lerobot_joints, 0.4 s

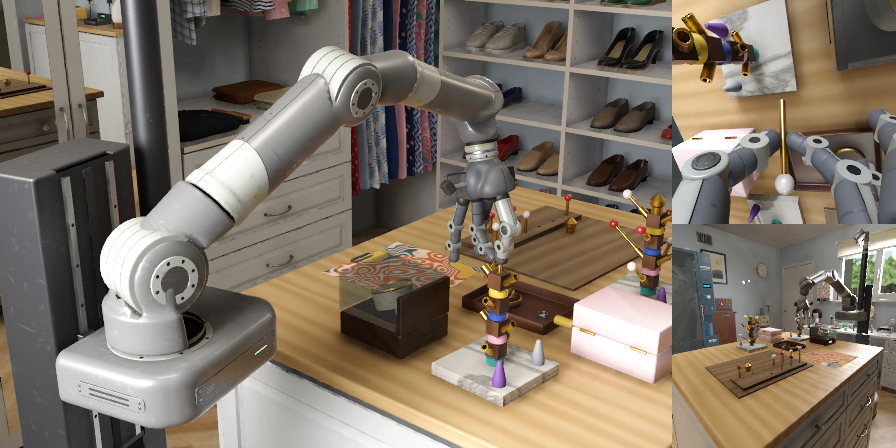R joints -65 53 16 59 -56 91 -91, 336 640 179, 24 -14 -96, -82 51 -28, 3, tips 0 -15 175, 30 95 176, 0 11 178, -30 95 177. Torso joints 850. Base. Camera 847 -915 823, -45 82 -34, 88 47 -2
{"j1.pos": -64.7, "j2.pos": 52.6, "j3.pos": 16.3, "j4.pos": 58.7, "j5.pos": -56.3, "j6.pos": 91.3, "j7.pos": -91.4, "grip.pos": 2, "thumb_x.pos": 0.0, "thumb_y.pos": -14.7, "thumb_z.pos": 175.4, "index_x.pos": 30.3, "index_y.pos": 94.5, "index_z.pos": 176.2, "middle_x.pos": 0.0, "middle_y.pos": 11.4, "middle_z.pos": 178.3, "ring_x.pos": -30.3, "ring_y.pos": 94.7, "ring_z.pos": 176.6, "t1.pos": 850.2, "forward.pos": 0.0, "left.pos": 0.0, "turn_left.pos": 0.0}

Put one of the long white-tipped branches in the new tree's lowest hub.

{"j1.pos": -62.5, "j2.pos": 58.2, "j3.pos": 11.7, "j4.pos": 56.0, "j5.pos": -58.3, "j6.pos": 92.7, "j7.pos": -89.9, "grip.pos": 0, "thumb_x.pos": 0.0, "thumb_y.pos": -7.9, "thumb_z.pos": 172.9, "index_x.pos": 30.3, "index_y.pos": 94.6, "index_z.pos": 176.1, "middle_x.pos": 0.0, "middle_y.pos": 0.0, "middle_z.pos": 173.5, "ring_x.pos": -30.3, "ring_y.pos": 94.7, "ring_z.pos": 176.6, "t1.pos": 850.3, "forward.pos": -0.1, "left.pos": 0.0, "turn_left.pos": 0.0}
